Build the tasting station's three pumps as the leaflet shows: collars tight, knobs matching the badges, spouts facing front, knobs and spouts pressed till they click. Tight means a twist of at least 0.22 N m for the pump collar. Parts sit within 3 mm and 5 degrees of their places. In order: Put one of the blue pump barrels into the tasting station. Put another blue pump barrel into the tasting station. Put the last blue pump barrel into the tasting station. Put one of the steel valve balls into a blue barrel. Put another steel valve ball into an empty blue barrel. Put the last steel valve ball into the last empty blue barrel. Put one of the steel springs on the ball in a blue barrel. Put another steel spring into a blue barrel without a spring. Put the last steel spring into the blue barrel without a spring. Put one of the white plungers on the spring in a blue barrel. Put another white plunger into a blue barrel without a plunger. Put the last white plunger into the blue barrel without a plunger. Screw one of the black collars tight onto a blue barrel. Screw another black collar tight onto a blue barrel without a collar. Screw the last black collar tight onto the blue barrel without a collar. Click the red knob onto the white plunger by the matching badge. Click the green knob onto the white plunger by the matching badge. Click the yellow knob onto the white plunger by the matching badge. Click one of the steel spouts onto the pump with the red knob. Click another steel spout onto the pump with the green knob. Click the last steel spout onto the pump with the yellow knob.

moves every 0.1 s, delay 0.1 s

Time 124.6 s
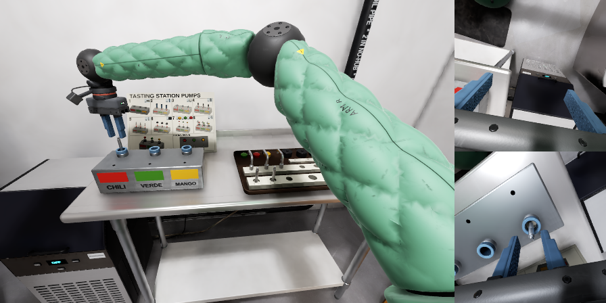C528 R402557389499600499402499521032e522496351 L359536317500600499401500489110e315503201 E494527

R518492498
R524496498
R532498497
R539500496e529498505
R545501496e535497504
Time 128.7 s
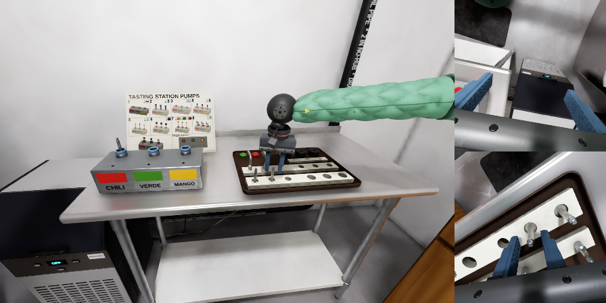C528 R536586380499600499402500521032e647512324 L358537318500600499401500489110e313504201 E494527

hold
hold
hold
R501499499500500500468
hold
hold
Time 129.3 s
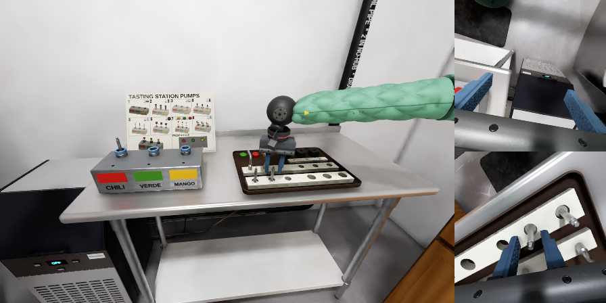C528 R536587380499600499402500521032e647512324 L358536318500600499401500489110e313504201 E494527

hold
hold
hold
R501492499
R501479499
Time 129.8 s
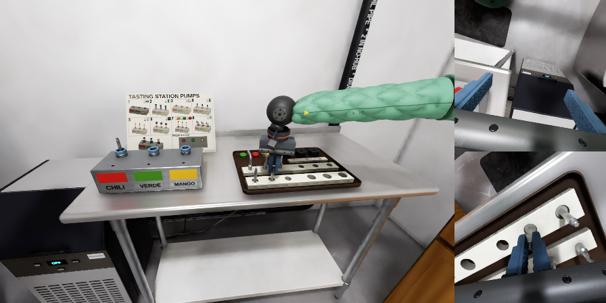C528 R536587380499600499402500521008e647512324 L358536318500600499401500489110e313504201 E494527

R500469499
R498465499e494487499
R493467500e490485502
R488471501e485486507
R481475502e481486511
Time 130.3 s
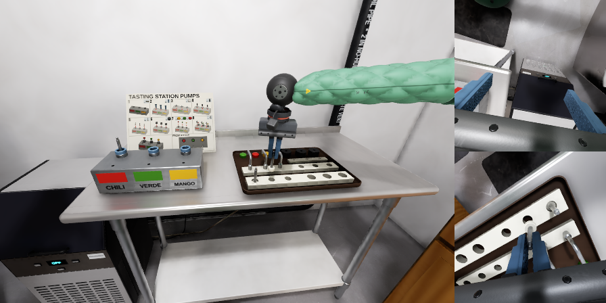C528 R534571380499600499402500521008e646506323 L358536318500600499401500489110e313504201 E494527

R474477502e476485514
R468477503e470484517
R462477504e465483520
R457479505e460483522
R454483505e456485523
